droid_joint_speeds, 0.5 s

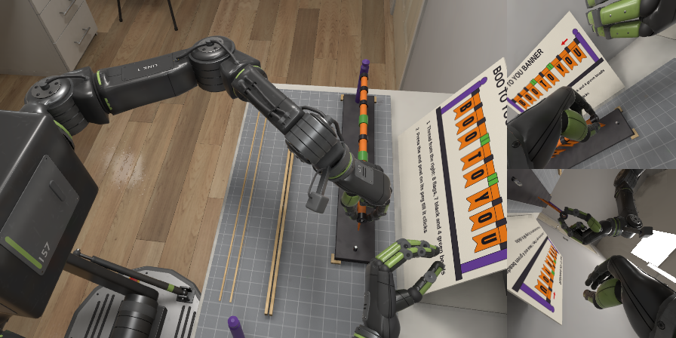R joints 71 9 -45 36 -31 54 5, 734 7 238, 83 55 12, -56 79 27, 6, tips 15 36 124, 21 58 125, 4 58 125, -13 58 122, -28 60 109. L joints 93 28 -84 76 63 -73 51, 645 133 134, 0 0 -100, -100 -1 0, 5, tips 15 -33 124, 15 -62 125, 7 -45 63, -10 -43 56, -21 -42 51. Torso joints 378. Base. Camera 561 -283 844, -16 57 -81, 98 17 -7

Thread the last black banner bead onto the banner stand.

[0.00, 0.00, 0.00, 0.00, 0.00, 0.00, 0.00, 0.93, 0.000, 0.000, 0.000, 0.000, 0.000, 0.000, 0.000, 0.000, 0.000, 0.000, 0.000, 0.000, 0.000, 0.000, 0.000, 0.00, 0.02, 0.00, 0.01, 0.00, 0.00, -0.01, 1.00, 0.000, 0.007, 0.003, -0.001, -0.006, 0.003, 0.000, 0.000, 0.000, 0.000, 0.000, 0.000, 0.000, 0.000, 0.000, 0.000, 0.000, 0.000, 0.000]
